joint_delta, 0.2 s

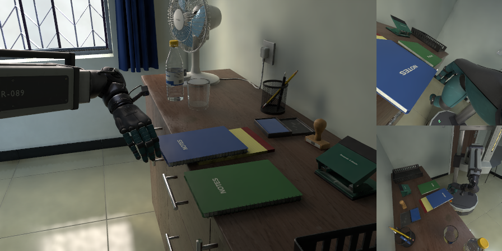R joints -1 77 25 -54 -104 126, 488 -164 17, -4 -41 -91, -52 -77 37, 40, tips 15 20 122, 21 75 123, 4 75 123, -13 75 120, -28 77 107. Torso joints 566. Camera -78 -599 404, 79 46 -41, 50 -87 -1

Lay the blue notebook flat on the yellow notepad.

R550547503626501466501t500500500i500501501m500500500r500500500l500500500
